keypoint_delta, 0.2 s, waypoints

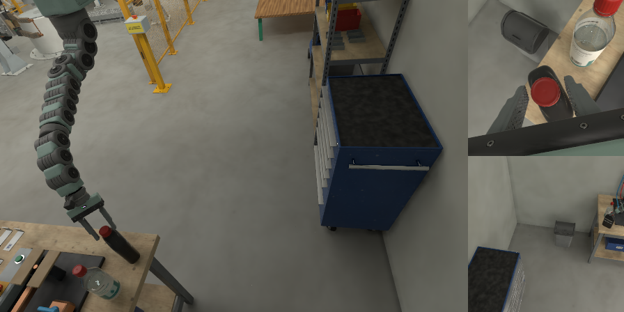R -611 819 441, 29 87 -39, -80 0 -59, 56. Base. Camera 976, -10 73 68, 99 14 0

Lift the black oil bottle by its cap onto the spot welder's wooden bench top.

R499495500505500504495500495 B500500500
